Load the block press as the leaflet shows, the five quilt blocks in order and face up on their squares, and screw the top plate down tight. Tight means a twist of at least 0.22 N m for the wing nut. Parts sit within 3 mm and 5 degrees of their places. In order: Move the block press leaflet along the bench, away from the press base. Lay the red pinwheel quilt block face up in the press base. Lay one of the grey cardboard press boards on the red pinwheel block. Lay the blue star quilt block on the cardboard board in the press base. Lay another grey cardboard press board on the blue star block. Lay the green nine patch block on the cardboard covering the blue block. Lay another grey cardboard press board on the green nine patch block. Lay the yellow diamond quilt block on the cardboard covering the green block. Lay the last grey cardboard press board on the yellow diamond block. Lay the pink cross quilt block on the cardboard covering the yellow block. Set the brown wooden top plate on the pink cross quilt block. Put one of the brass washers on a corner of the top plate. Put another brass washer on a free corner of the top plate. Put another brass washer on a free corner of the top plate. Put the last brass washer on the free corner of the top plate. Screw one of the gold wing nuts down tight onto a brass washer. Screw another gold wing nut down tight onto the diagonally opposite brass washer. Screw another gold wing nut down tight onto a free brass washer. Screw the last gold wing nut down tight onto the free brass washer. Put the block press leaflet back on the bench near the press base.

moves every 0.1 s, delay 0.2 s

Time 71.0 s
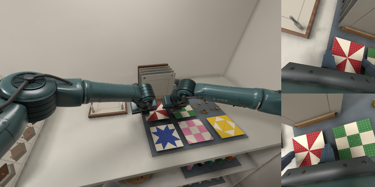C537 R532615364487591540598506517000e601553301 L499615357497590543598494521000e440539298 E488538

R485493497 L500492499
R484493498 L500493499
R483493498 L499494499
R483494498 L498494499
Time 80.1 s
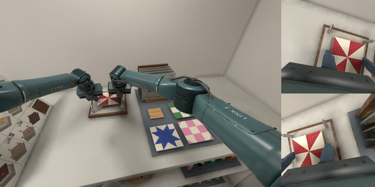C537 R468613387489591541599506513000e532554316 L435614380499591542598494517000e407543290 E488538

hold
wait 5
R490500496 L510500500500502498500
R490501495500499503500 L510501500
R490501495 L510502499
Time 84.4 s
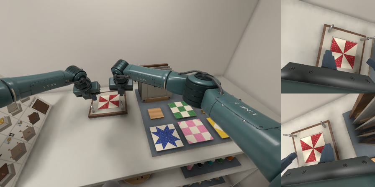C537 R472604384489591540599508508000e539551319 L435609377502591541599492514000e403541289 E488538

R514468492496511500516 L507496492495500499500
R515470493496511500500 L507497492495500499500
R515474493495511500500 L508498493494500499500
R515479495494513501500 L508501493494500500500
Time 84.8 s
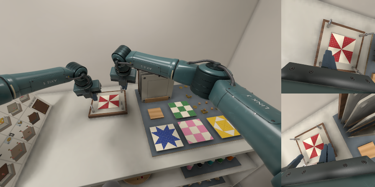C537 R477591380494593537599509493006e543544320 L437607374503594534598491515000e403539289 E488538

R515484497494514501500 L508502493494500500500
R515488498494514501500 L508503494494500501500
R515491499493515502500 L508503495494500501500
R515491499493515502500 L509503494494501501500
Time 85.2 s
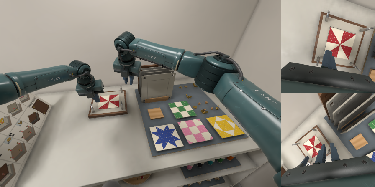C537 R484582378500596529596509473016e546539320 L441607371503597525598492516000e406539290 E488538

R515490499493515502500 L509502493494501501500
R515489498493515502500 L509502493494500501500
R514490498493515502500 L508503494494500501500
R514490498494515502500 L508503494494501501500
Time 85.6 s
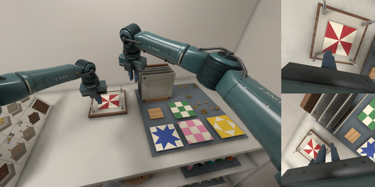C537 R491578377502598519587508452016e547537320 L444608368502599516599496516000e411540292 E488538

R514490498494514502500 L508503494494500501500
R514490498493514502500 L509503494494500501500
R514490498493515502500 L509503495495500501500
R515492500494515502500 L508504495495500501500
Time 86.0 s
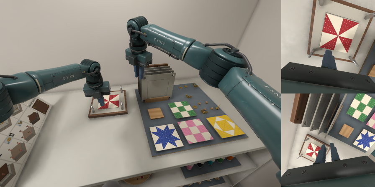C537 R497574376502600509575505433016e548535320 L448609366501600507599498516000e416541294 E488538

R517494503495515502500 L507504495496500501500
R520497507497515501500 L506505497497501500500
R522499510498516500500 L505506499
R522502512499516500500 L504507500499500500500
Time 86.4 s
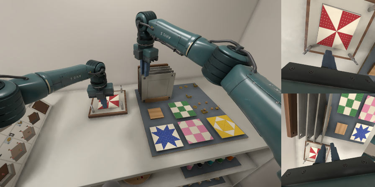C537 R503571376500600500557501418016e549533320 L451611363499600501599501516000e421542295 E488538

R522504514500516500500 L503507501
R523504514500516500500 L503507501
R523503514500515500500 L503506501
R519502512500512500500 L502505501
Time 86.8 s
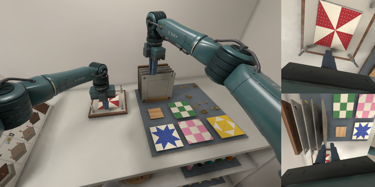C537 R513572381499600499536499407016e551533320 L453614364500600499599501515000e424544296 E488538

R514502509500509500500 L501504501
R507501505501505500500 L501502500
R503500502501503500500 L501501499
R501500500500501500500 L500500499
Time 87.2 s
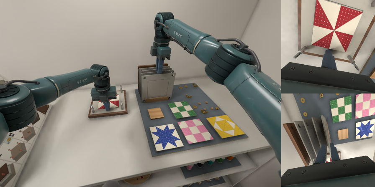C537 R520572386499600499520499402016e551532320 L454616364499600500599501515000e425546296 E488538

L499500500
hold
hold
hold
L500501500
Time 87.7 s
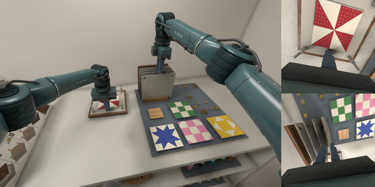C537 R521572386499600499519500402016e552532320 L454616364499600500599501515000e425546296 E488538

L500503500
L500504500
L500504500
L500503500
L501503500
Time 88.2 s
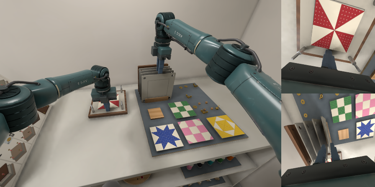C537 R521572386499600499519500402016e552532320 L454617364499600500599501515000e425546296 E488538

L500500500
hold
hold
hold
hold
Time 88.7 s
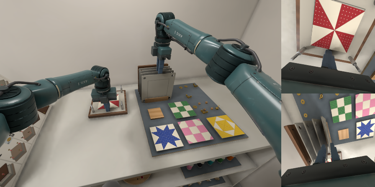C537 R521572386499600499519500402016e552532320 L454618364499600500599501515000e425546296 E488538

hold
L500500501
L500500502
L500500502
L500500502
L500500502
hold
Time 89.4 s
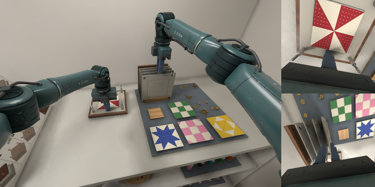C537 R521572386499600499519500402016e552532320 L454618364499600500599501515000e426547296 E488538

L500500501
L500500502
hold
hold
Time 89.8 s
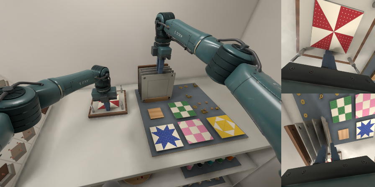C537 R521572386499600499519500402016e552532320 L454618365499600500599501515000e427547296 E488538

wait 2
L500500501
hold
L500500501
hold
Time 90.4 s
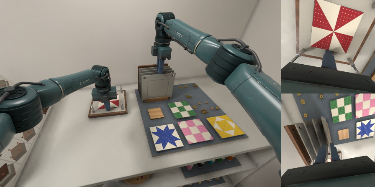C537 R521572386499600499519500402016e552532320 L454617365499600500599501515000e428547296 E488538

hold
hold
L500499499
L500497498
L500493498
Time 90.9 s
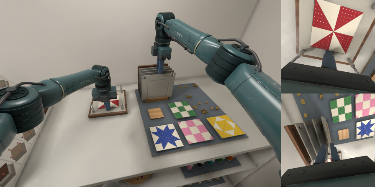C537 R521572386499600499519500402016e552532320 L454617366499600500599501515000e429547297 E488538

R500501500 L500489497
R500503500 L499483497
R500504500 L497478497
R501505499 L494473499501500500500
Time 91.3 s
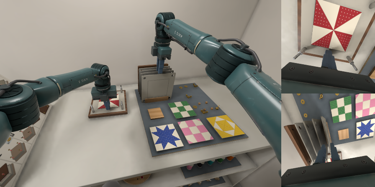C537 R521573386499600499519500402016e552532320 L454615365499600500599501515000e426545296 E488538

R501506499500500499500 L489472500502500500500
R500507499 L483475501504500500500
R499507499 L475481503507500500500
R500508500 L466486505510499499500
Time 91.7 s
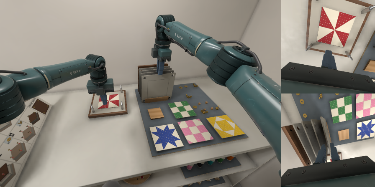C537 R521575386499600499519499402016e553533320 L451604364499600502599500515000e420539295 E488538

R499508501 L460489505513499499500
R499507501 L458490505514500499500
R500506500 L459490505513500499500
R501507500 L459489505513499500500
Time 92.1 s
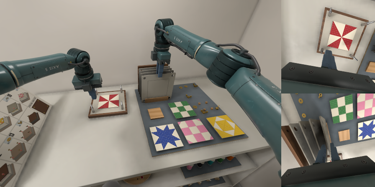C537 R521578386500600499519499402016e553535320 L437597366500599516599498516000e405534289 E488538

R500508500 L461489505513499500500
R500507500 L468491504511500499500
R500505500 L476493503508500499500
L487496501
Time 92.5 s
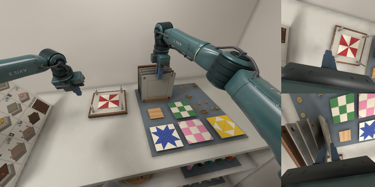C537 R521581386500600499519499402016e554537320 L420593368500594535599494516000e390532280 E488538

L495499500502500500500
hold
hold
hold
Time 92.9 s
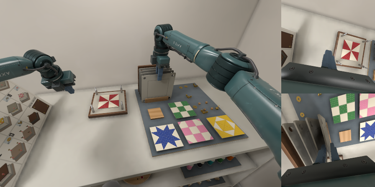C537 R521582386500600499519499402016e554537320 L413590369501590543599492515000e385533275 E488538

R501500500500500500484
hold
R500500500
hold
hold
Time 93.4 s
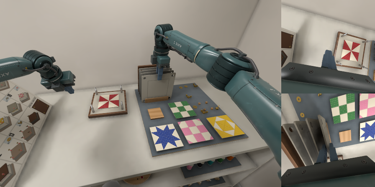C537 R521582386500600499519499402007e554537320 L413591369501590543599492515000e385533275 E488538

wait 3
R500498500
R500496500
R500492500
R500488500
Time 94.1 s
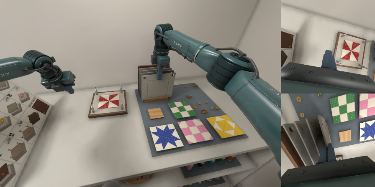C537 R521582386500600499519499402004e554537320 L413591369501590543599492515000e385533275 E488538

R500486500
R500484500
R501484497
R503484493
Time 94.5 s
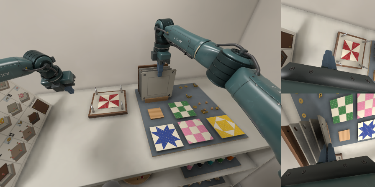C537 R521577386500600499519499402004e553535320 L413591369501590543599492515000e385533275 E488538

R507486487
R511487481
R515489477
R519490475
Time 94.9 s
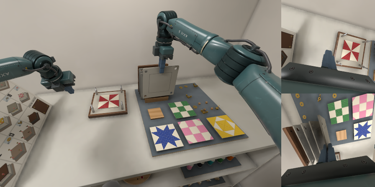C537 R523570382500600500519500402004e558533320 L413591369501590543599492515000e385533275 E488538

R523490475e539493489
R527489476e539486486
R529488476e538487484
R530489476e536488482
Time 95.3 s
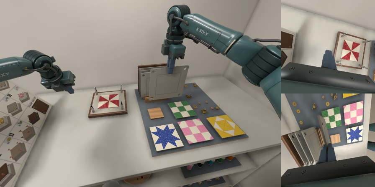C537 R531566371500600500519500402004e574532316 L413590369501590543599492515000e385532275 E488538

R528491478
R524492482
R518493487 L500499500
R512495491
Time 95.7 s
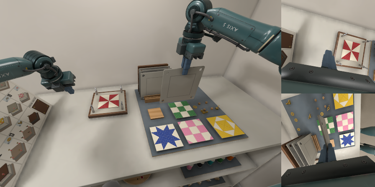C537 R544562361500600500519500402004e590528309 L413591369501590543599492515000e385533275 E488538

R506498496
hold
hold
R492504501500500503500
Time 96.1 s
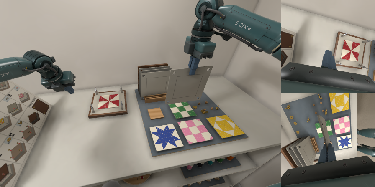C537 R548560358500600499519499402004e595528306 L413591369501590543599492515000e385533275 E488538

R483507502501500507500
R473508503503500512500
R466507503503500516500
R464506502503501517500
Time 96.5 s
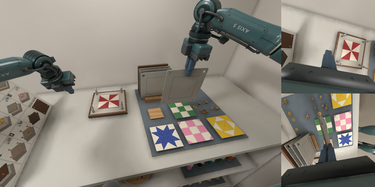C537 R543562359493600500519502402004e595529306 L413591369501590543599492515000e385533275 E488538

R463505502502501517500
R464503500502502518500
R464500498501502518500e502508499
R466497498500503517500 Le501497500
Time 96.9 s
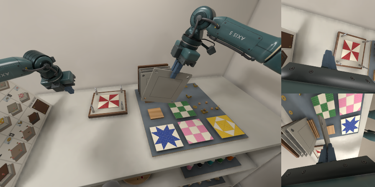C537 R527565360468595504516510402004e595533307 L413591369501590543599492515000e385533275 E488538

R467495497500503517500
R468494496499503518500
R470492496499504518500
R472490497498504517500
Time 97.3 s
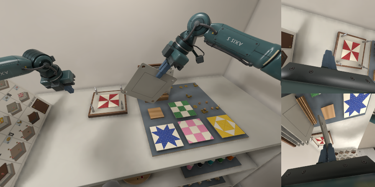C537 R512563359445584507509514401004e595537307 L413590369501590543599492515000e386531275 E488538

R475489497498504517500
R476488496497505517500
R477488496496505517500
R478487497496505516500
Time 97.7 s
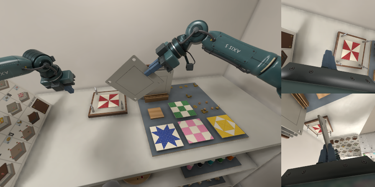C537 R500559357426567508499512401004e596541307 L413590369501590543599492515000e386531275 E488538

R480487498496505516500
R482485499495506516500
R484485499495506516500
R486485500495506516500
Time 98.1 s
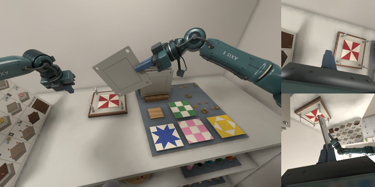C537 R491554356413548511489504401004e596546306 L413590369501590543599492515000e386531275 E488538

R489485500494506515500
R491484501493506515500
R492484502493506515500
R493484503494507515500
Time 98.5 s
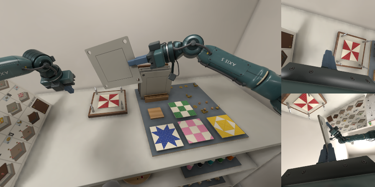C537 R485547356406529516481492402004e596550306 L413590369501590543599492515000e386531275 E488538

R496486503494507514500
R498489503494505511500
R499492503496503508500
R499495501498502505500
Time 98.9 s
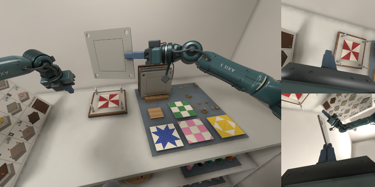C537 R482540357403510524474477406004e596553305 L413590369501590543599492515000e386531275 E488538

hold
hold
hold
R501495504501502503500
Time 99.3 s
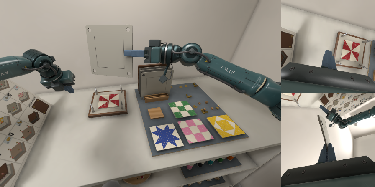C537 R482539358404505526474473407004e596554305 L413590369501590543599492515000e386531275 E488538

R502489508502504506500
R504482512503507509500
R506477515504509511500
R509474516504509512500
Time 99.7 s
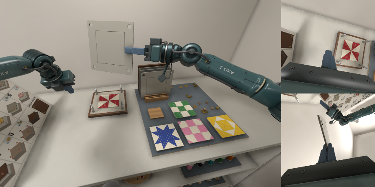C537 R483536360405499530471473408004e596555304 L413590369501590543599492515000e386531275 E488538

R510474515504509513500
R512475514504509513500
R513475513504510513500
R515476513504510513500
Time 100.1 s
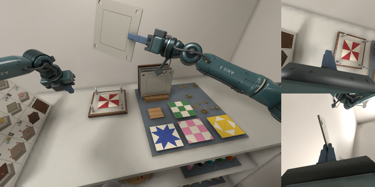C537 R486525367411481542464473411004e596555304 L413590369501590543599492515000e386531275 E488538

R516477511505509513500e500501499
R518479510504509512500e499505499
R520479509504509513500
R521480508504510513500
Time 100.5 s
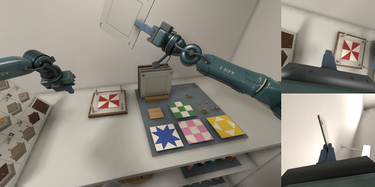C537 R493516372424462552457471415004e597554304 L413591369501590543599492515000e386532275 E488538

R521480508504509513500
R515485506501507513500e497502502
R507494504498504513500
R496503502495500513500
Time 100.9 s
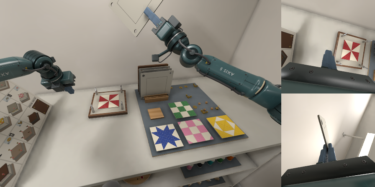C537 R502507376440446559452466419004e596556304 L413591369501590543599492515000e386532275 E488538

R488511501491497514500
R484514500489497514500
R483516500488497513500
R483519500488497513500
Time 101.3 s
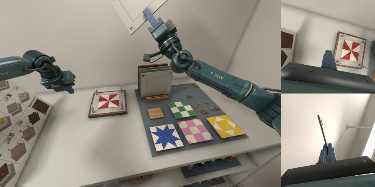C537 R499508377451441565461449424004e592560306 L413590369501590543599492515000e386531275 E488538

R484521500488498513500
R485522499488498512500e482513504
R484524498487499511500
R484528498486499510500
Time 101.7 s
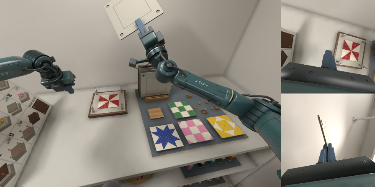C537 R492517377460445574475429434004e583566309 L413591369501590543599492515000e386531275 E488538

R483531497486500510500
R484532495486501510500
R483534493485501509500
R483535490485502508500
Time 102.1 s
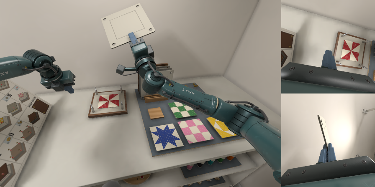C537 R485528376467456584488414450004e575572309 L413590369501590543599492515000e386531275 E488538

R483538488485503507500e477517494
R485540485484504506500
R487541482484504505500
R488542480484505504500
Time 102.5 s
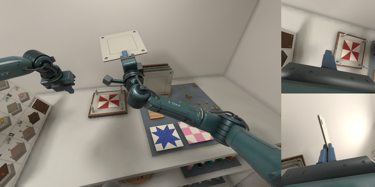C537 R478545372475473593497404471004e565581307 L413591369501590543599492515000e386532275 E488538

R490539479486505502500
R493532481489505501500e485513491
R496523486492504500500
R498512493
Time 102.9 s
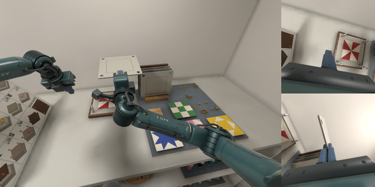C537 R474562363483494598500400494004e556590302 L413591369501590543599492515000e386532275 E488538

hold
hold
R500499500
R499500500
R497503500
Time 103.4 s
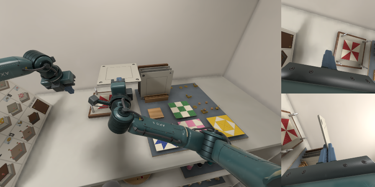C537 R473566360485499599500400499004e553592300 L413591369501590543599492515000e386531275 E488538

R494507501
R489514503
R484520504
R480524504500500501500
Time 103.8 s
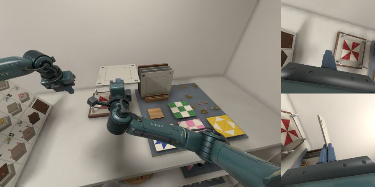C537 R471568361486499599500400499004e552593300 L413591369501590543599492515000e386531275 E488538

R478525504
R478526504
R479526504
R480524504
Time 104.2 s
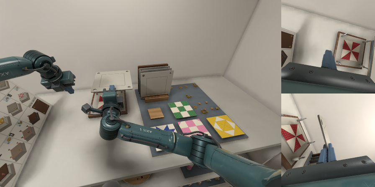C537 R463579363486499599501400499004e545595298 L413591369501590543599492515000e386531275 E488538

R481523504
R485520504
R490518503
R495516502
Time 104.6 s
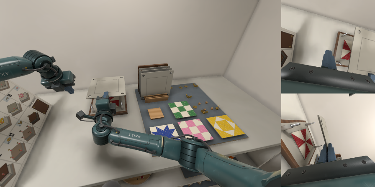C537 R454589365486499599501400499004e537596295 L413591369501590543599492515000e386531275 E488538

R498514502
R500512502e499499501
R500511502
R500508502
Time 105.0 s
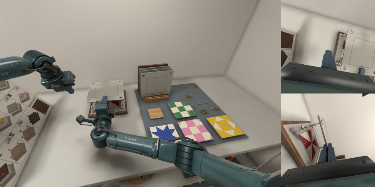C537 R452596366486499599501400499004e534596294 L413591369501590543599492515000e386531275 E488538

R499505501
hold
hold
hold
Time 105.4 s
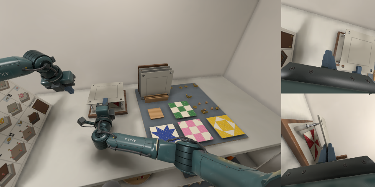C537 R452599367486499599501400499004e534596294 L413591369501590543599492515000e386531275 E488538

hold
R500500500
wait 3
R500500500
R501501500
R501502500
R501503501
R501504501
